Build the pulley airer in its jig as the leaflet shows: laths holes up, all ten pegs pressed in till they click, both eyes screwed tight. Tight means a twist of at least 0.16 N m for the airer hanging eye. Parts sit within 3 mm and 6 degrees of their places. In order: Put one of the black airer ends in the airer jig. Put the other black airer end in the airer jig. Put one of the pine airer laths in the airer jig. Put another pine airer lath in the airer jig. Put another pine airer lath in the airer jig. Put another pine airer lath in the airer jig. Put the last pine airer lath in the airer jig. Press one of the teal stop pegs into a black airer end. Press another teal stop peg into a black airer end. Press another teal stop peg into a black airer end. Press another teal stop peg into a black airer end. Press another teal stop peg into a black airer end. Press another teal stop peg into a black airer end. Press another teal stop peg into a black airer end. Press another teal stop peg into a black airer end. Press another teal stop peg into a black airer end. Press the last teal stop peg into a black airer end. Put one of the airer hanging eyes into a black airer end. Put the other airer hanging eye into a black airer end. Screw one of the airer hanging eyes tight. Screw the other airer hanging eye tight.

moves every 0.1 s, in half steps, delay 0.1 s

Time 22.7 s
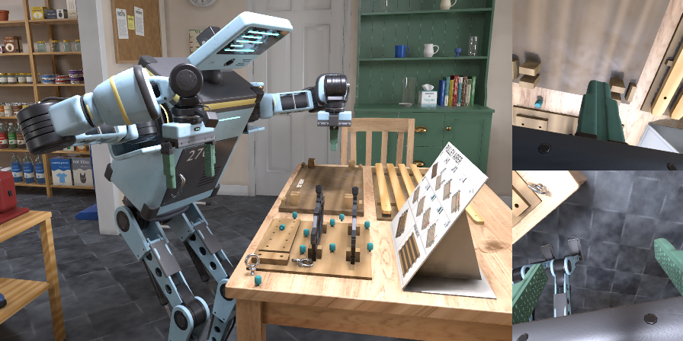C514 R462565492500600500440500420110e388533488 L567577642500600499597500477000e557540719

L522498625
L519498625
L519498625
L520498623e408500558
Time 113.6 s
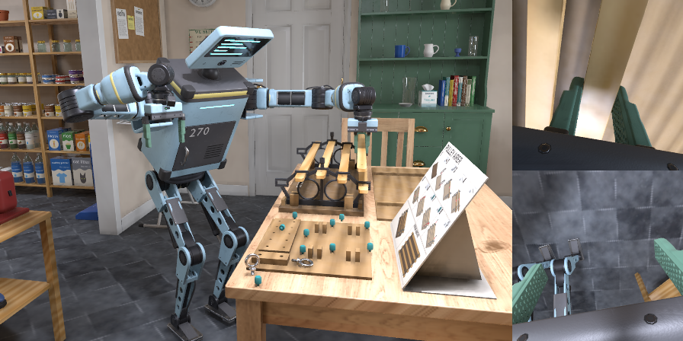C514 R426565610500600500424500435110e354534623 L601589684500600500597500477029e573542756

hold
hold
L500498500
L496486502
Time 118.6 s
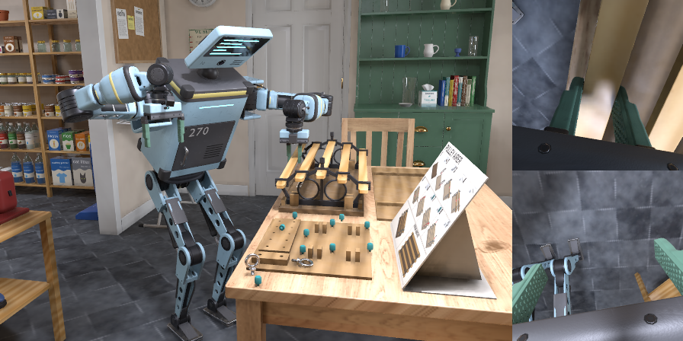C514 R426565611500600500424500435110e353533623 L537601694501600505597500477029e573550757

L483504425
L483504425
L484504436
L488506450497500500500
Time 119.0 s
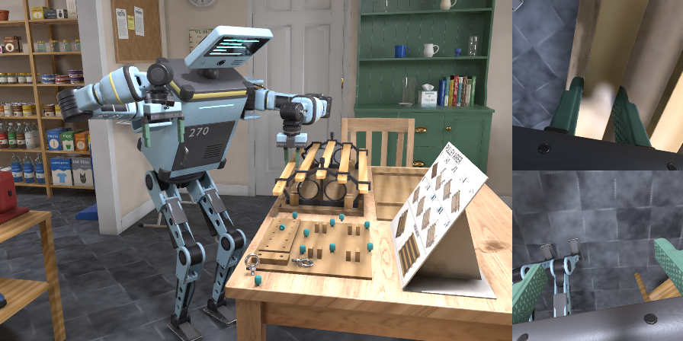C514 R426565611500600500424500435110e353533623 L533602678501600506597500477029e568550742

L492512469493500502500
L496516486490500502500
L500510497
L500502500497500500500
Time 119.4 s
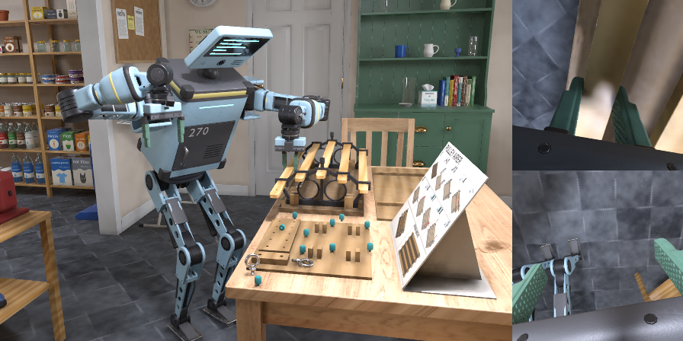C514 R426565610500600500424500435110e353533623 L531605672500600501597500477029e567552740

hold
hold
L501498508
L503498515
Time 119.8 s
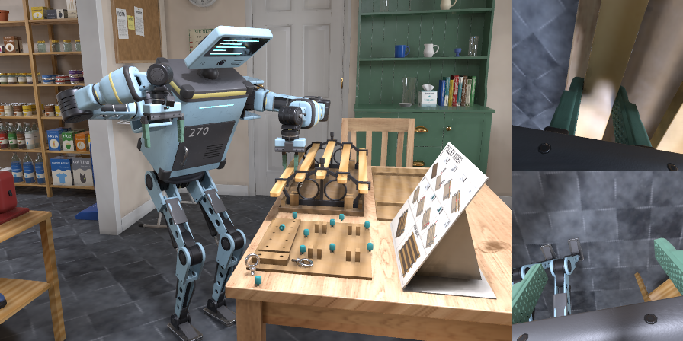C514 R426565611500600500424500435110e353533623 L531605672500600500597500477029e567552741

L504500514
L505502510
L502500510
L502498510
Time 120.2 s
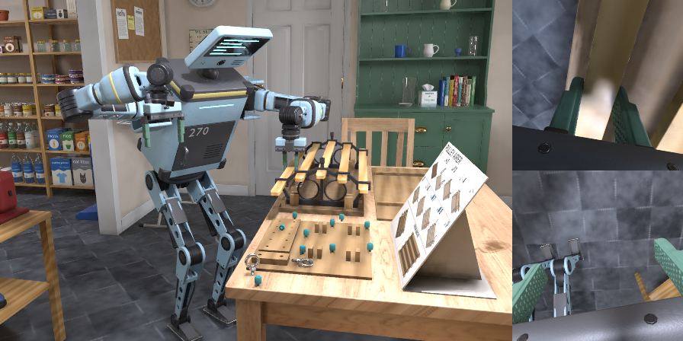C514 R426565611500600500424500435110e353533623 L532605675500600500597500477029e568553744

L502498510
L501498508
hold
L502500501
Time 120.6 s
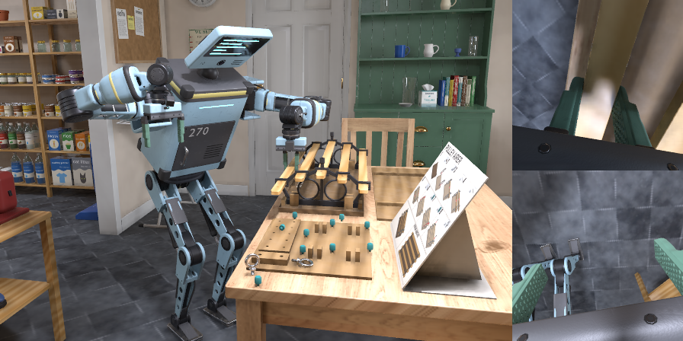C514 R426565611500600500424500435110e353533623 L532605677500600500597500477029e569553745

hold
hold
L503498518
L508498536e512492532
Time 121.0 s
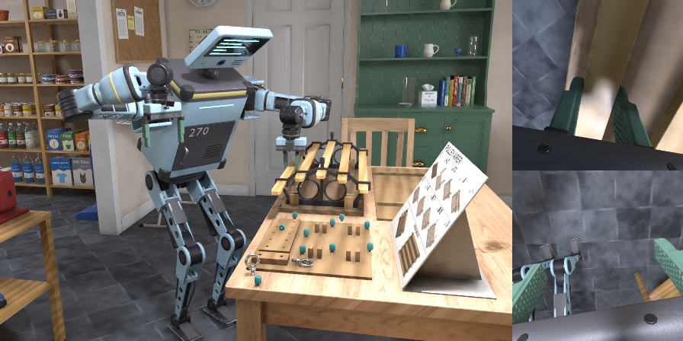C514 R426565611500600500424500435110e353533623 L533605677500600500597500477029e569553745

L512500550
L511500554
L511500552
L510500540
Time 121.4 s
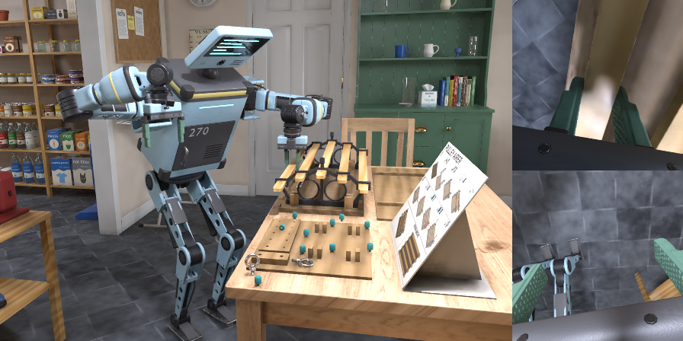C514 R426565611500600500424500435110e353533623 L535605689500600500597500477029e573552757

L506500524
hold
hold
hold
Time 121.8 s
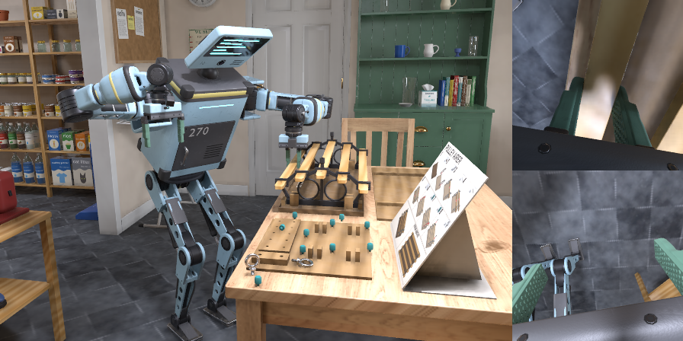C514 R426565611500600500424500435110e353533623 L536605693500600500597500477029e574552760

L500498500500498500514
hold
hold
hold
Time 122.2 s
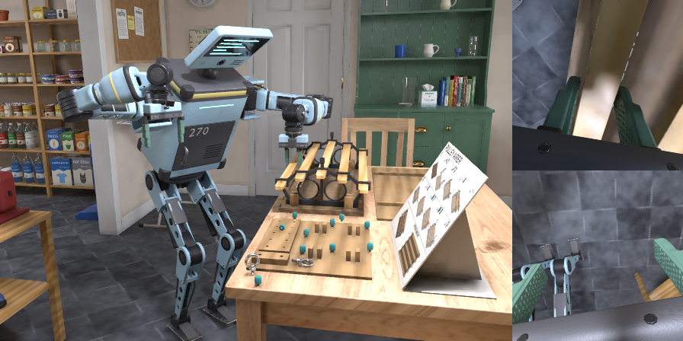C514 R426565611500600500424500435110e353533623 L536605693500600500597500478043e574552760

L500492500
L500476500
L502456501
L502438501
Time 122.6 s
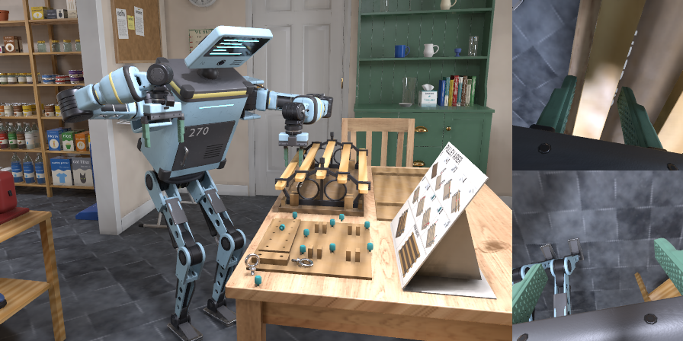C514 R426565611500600500424500435110e353533623 L536601693500600500598500478043e574550760

L500424500e503458497
L500420500
L500428500
L497446500
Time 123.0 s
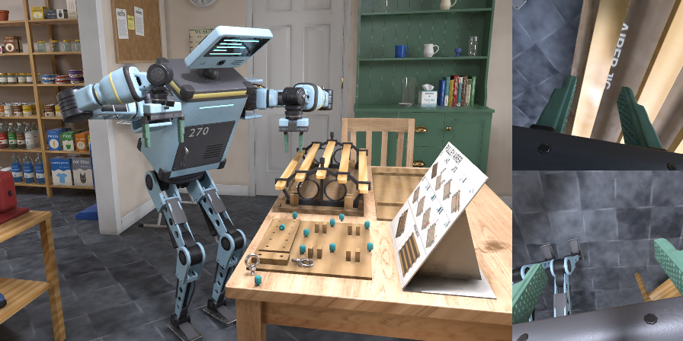C514 R426565611500600500424500435110e353533623 L536585693500600500598500478043e574541759

L500468500
L500486500
hold
hold
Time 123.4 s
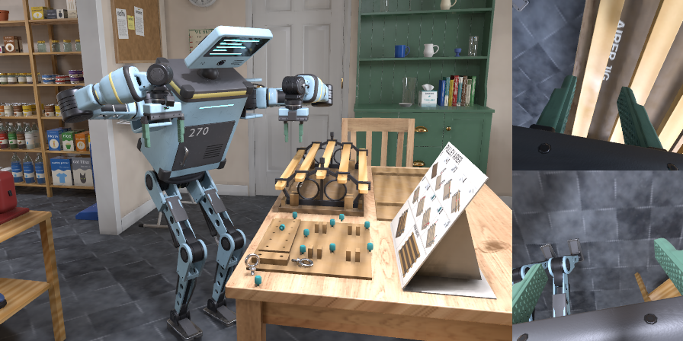C514 R426565611500600500424500435110e353533623 L536579693500600500597500478043e574539759

hold
B503498500
B507494500
B512490500
B518485500
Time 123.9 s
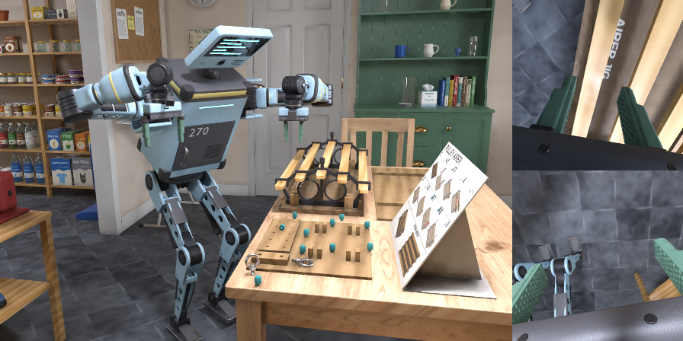C514 R426565608500600500424500435110e353533619 L536579691500600500597500478043e574539755

B523481500
B526477500
B530474500
B534471500
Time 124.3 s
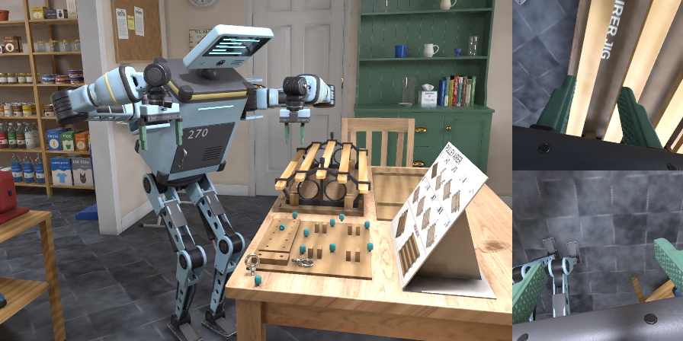C514 R426565595500600500424500435110e353533604 L536579677500600500597500478043e574539740

B537469500
B539467500
B541465500
B542464500
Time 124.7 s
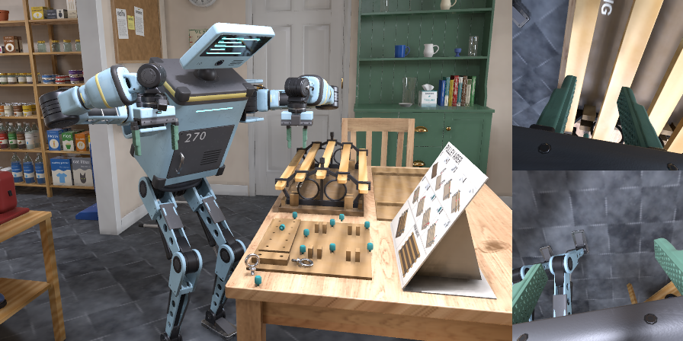C514 R426565572500600500424500435110e354533581 L536579655500600500598500478043e574539717

B543463500
B543463500
B543463500
B543464500
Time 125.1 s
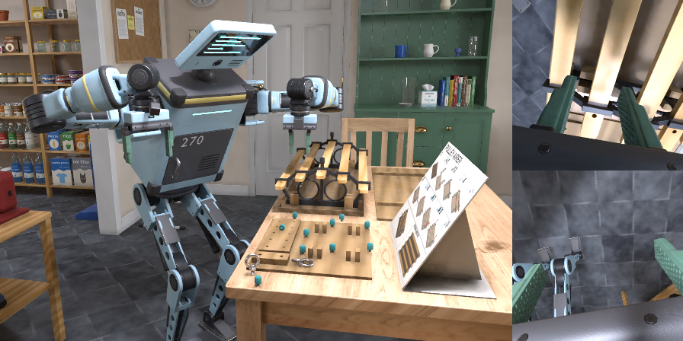C514 R426565547500600500424500435110e354533556 L536579630500600500598500478043e574539692

B541465500
B539467500
B536469500
B533472500
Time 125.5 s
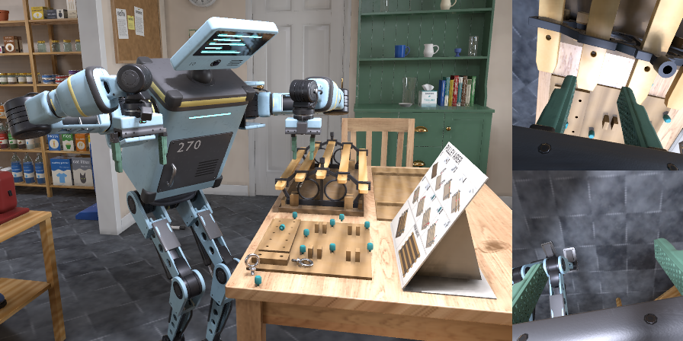C514 R426565526500600500424500435110e354533539 L537579609500600500598500478043e574539675

B529475500
B525478500
B521482500
B516487500
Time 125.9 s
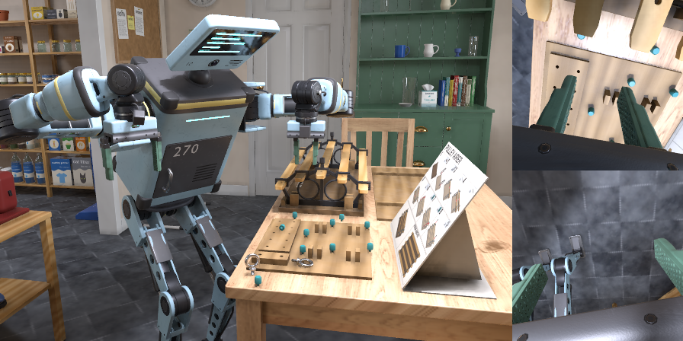C514 R426565507500600500424500435110e354533518 L536579590500600500598500478043e574539654

B511491500
B506495500
hold
hold
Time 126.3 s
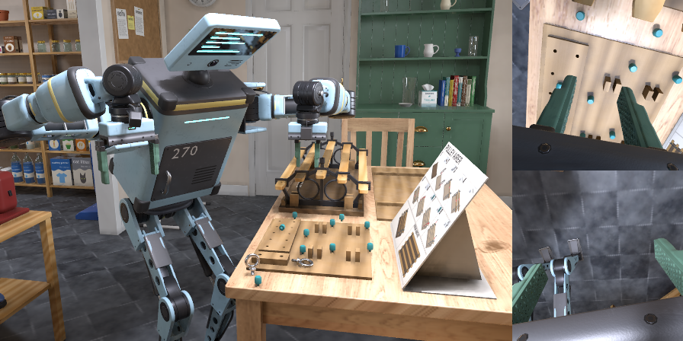C514 R426565502500600500424500435110e354533514 L537579584500600500597500478043e574539650

hold
hold
hold
hold
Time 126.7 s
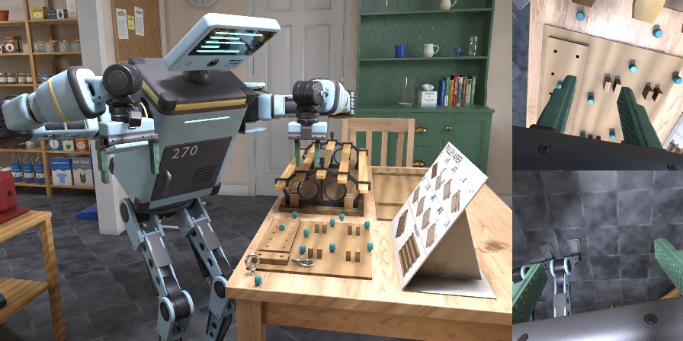C514 R426565502500600500424500435110e354533515 L537579585500600500598500478043e574539650

hold
L503490500500500500488
L508484497
L525502490
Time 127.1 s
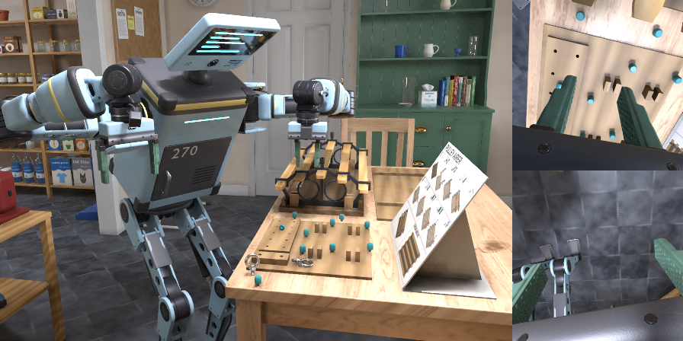C514 R426565502500600500424500435110e354533514 L537578585500600500598500478035e574538650

L543530484
L564550478
L579558473
L584562473
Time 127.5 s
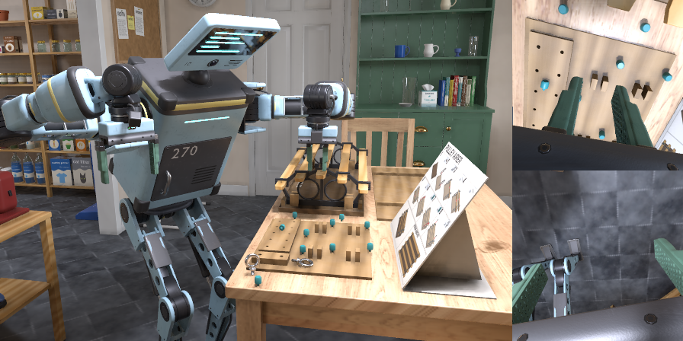C514 R426565502500600500424500435110e354533514 L548585581500600500598500478031e575544652

L584564473
L584564470e497522492
L583562468498502499500e496516483
L579566470
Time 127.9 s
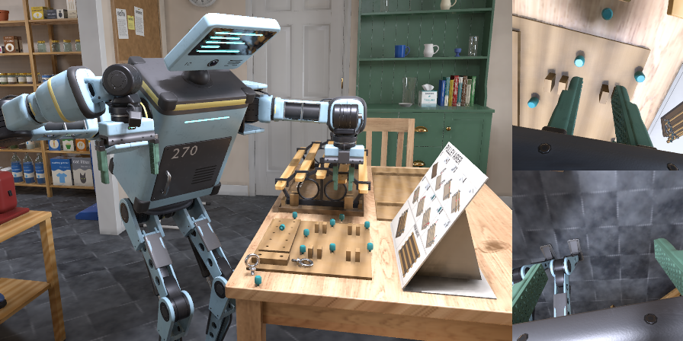C514 R426565502500600500424500435110e354533514 L567599574499600500597501478031e574549650

L570568474
L547560482
L521550491
L504528495
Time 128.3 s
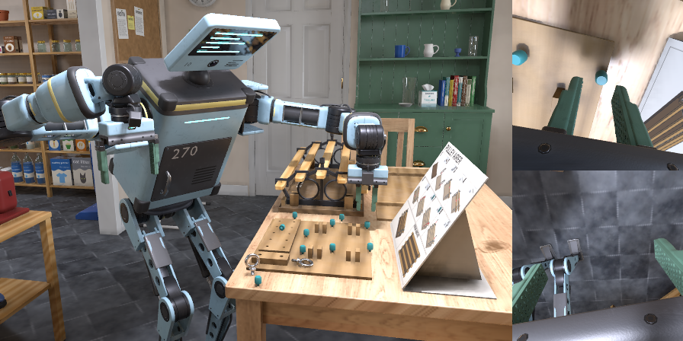C514 R426565502500600500424500435110e354534514 L579613570500600500597501477031e572554646

hold
L500500500
hold
hold
hold
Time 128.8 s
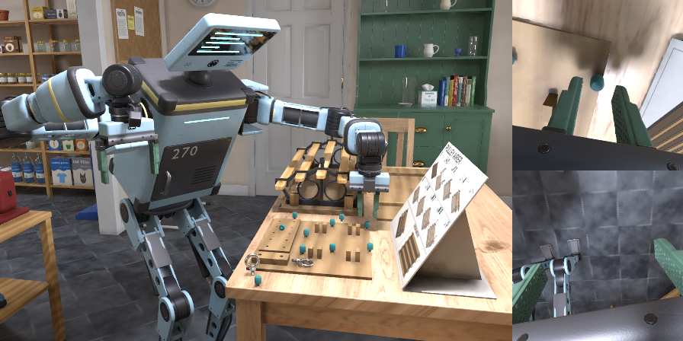C514 R426565502500600500424500435110e354534514 L580615569500600500597500477031e572555646

hold
L499500502
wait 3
L500512500
L501524498
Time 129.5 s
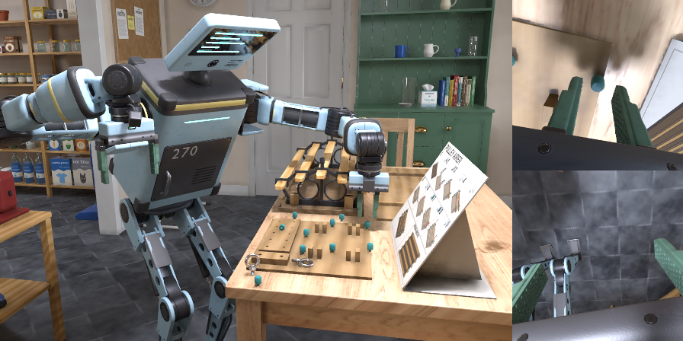C514 R426565502500600500424500435110e354534514 L580615570500600500597500477031e572555646

L500530497
L500528497
L500518500
hold
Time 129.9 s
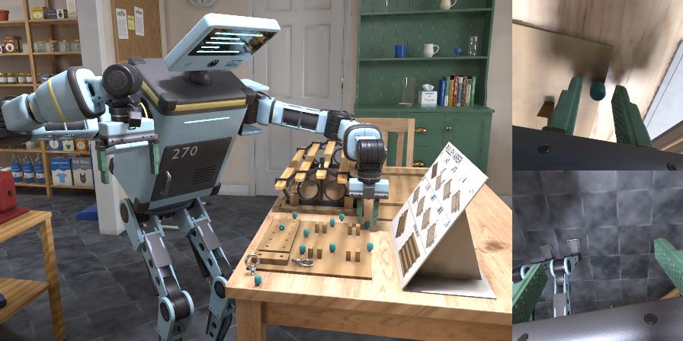C514 R426565502500600500424500435110e354534514 L580621569500600500597500477031e572558645

hold
L500500500500500500469
hold
hold
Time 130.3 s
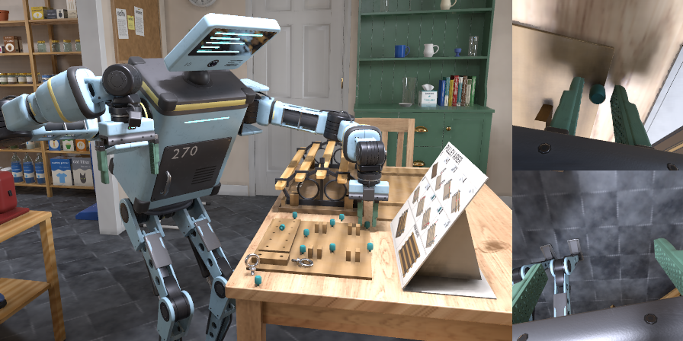C514 R426565502500600500424500435110e354534514 L580621569500600500597500477016e572558646

hold
hold
hold
L500478500
L500454503e506472502
